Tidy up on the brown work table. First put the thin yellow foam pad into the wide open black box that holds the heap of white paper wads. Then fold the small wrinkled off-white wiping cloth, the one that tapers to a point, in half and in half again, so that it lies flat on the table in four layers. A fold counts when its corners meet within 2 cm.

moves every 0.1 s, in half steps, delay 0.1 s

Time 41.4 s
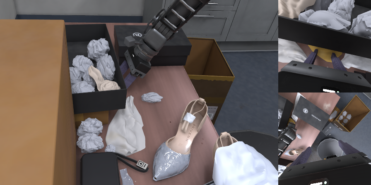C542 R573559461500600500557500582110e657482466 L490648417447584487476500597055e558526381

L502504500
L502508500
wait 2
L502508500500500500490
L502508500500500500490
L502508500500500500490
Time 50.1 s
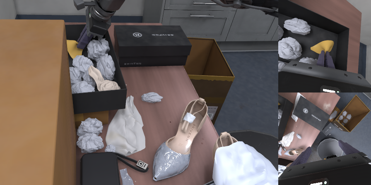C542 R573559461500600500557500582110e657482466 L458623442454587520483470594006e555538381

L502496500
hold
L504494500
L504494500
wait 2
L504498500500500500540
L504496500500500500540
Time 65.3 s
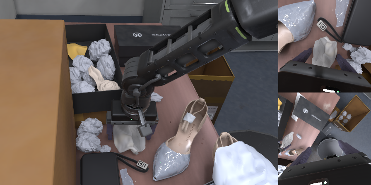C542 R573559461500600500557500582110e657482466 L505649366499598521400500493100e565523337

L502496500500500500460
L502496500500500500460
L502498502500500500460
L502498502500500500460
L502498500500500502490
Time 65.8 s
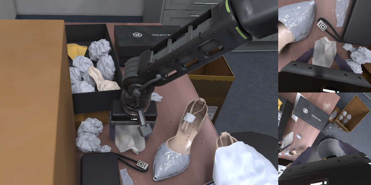C542 R573559461500600500557500582110e657482466 L505649366499598521400501493078e565523337

L502498500500500502490
L502498500500500500490
L502498500500500500490
L502498500500500500490
L502498500500500500490
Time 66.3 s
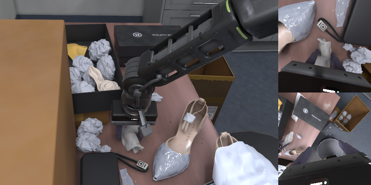C542 R573559461500600500557500582110e657482466 L505649366499598521400500493046e565523337

L502498502500500500490
L502498502500500500490
L502498500500500500490
L500498500500500502490
L500498500500500502490
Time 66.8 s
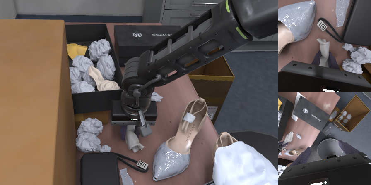C542 R573559461500600500557500582110e657482466 L505649366499598521400500493020e565523337

L502498500500500500490
L502498500500500500492
L502498500500500500495
hold
hold
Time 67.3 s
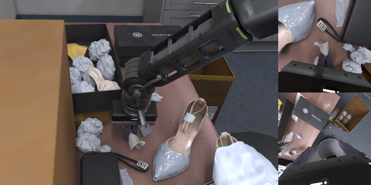C542 R573559461500600500557500582110e657482466 L505649366499598521400500493004e565523337

hold
hold
L502498502498500500490
hold
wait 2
L510498497502496500500
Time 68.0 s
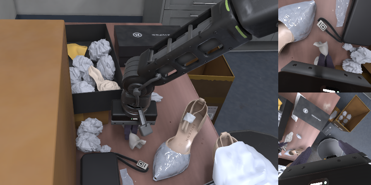C542 R573559461500600500557500582110e657482466 L505649366499598520400500493004e564523337

L523498491500490500500
L531496486500488502500
L533496486500486500500
L525498489500488500500
hold
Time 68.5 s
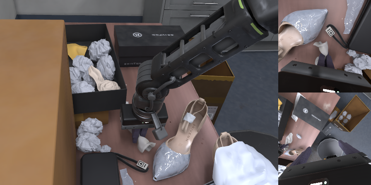C542 R573559461500600500557500582110e657482466 L511649363496598520402500482004e568518335

L504498500
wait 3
L502498500500500500540
L502496500500500500540
L502496502500500500540
L502498502500500500540
L502498500500500500540
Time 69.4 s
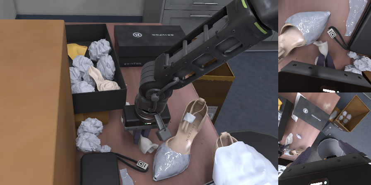C542 R573559461500600500557500582110e657482466 L512649363496598520402500482021e568518335

L502498500500500500540
L500498500500500500540
L502498500500500500540
L502498502500500502540
L502498502500500502540
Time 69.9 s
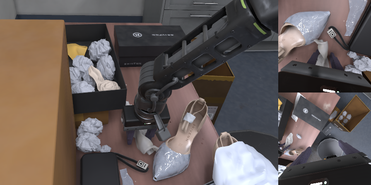C542 R573559461500600500557500582110e657482466 L512649363496598521402500482048e568518335

L502498500500500500540
hold
hold
hold
hold
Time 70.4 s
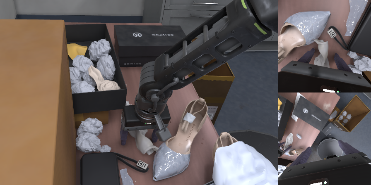C542 R573559461500600500557500582110e657482466 L512649363496598521402500482088e568518335

hold
hold
L502496500
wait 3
L502496502
hold
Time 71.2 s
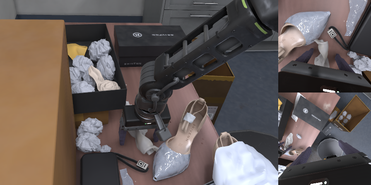C542 R573559461500600500557500582110e657482466 L512648363496598521402500482088e568518335

L500496504
L499496510
L498496520498500500500
L495496531496500500500
L494498539496498498500
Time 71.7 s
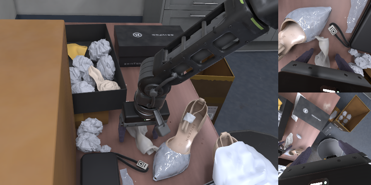C542 R573559461500600500557500582110e657482466 L511648368496598519402500482088e567517338

L494500539496498498500e487506526
L496504535
L497504525
hold
hold
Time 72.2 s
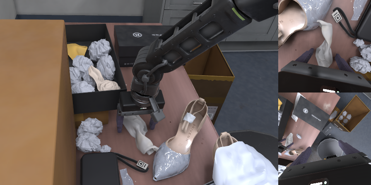C542 R573559461500600500557500582110e657482466 L509649375497598517402500481088e564519343

hold
L502498500500500500460
L502498502498500500460
L502498502498500500460
hold
L502498500502500502460
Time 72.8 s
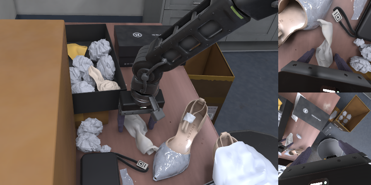C542 R573559461500600500557500582110e657482466 L509649375497599516402500481073e564518344

L502498500502500502460
L502496500500500500490
L502496500500500500490
L502498500500500500490
L502498500500500500490
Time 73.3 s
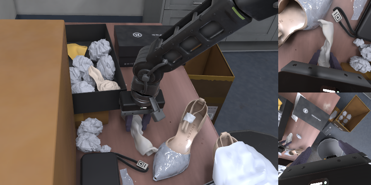C542 R573559461500600500557500582110e657482466 L509649375497598517402500481032e564518343

L502498502500500500490
L502498502500500500490
L502498500500500500490
L502498500500500500491
L502498500500500500492
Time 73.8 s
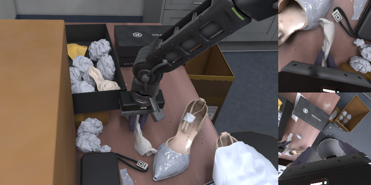C542 R573559461500600500557500582110e657482466 L509649375497598517402500481007e564518343

hold
L502498500498500500495
hold
hold
hold
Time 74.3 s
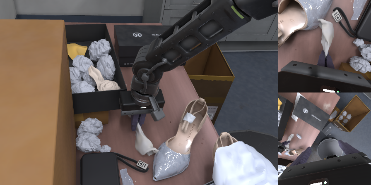C542 R573559461500600500557500582110e657482466 L509649375497599517402500481004e564518344

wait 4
L502498502500500502540
L502498502500500502540
L502498500500500500540
L502498500500500500540
L502498500500500500540
L502498500500500500540
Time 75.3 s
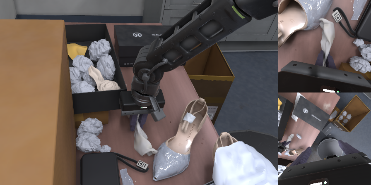C542 R573559461500600500557500582110e657482466 L509649375497599517402500481021e564518344

L500498502500500500540
L500498502500500500540
L502498500500500500533
hold
hold
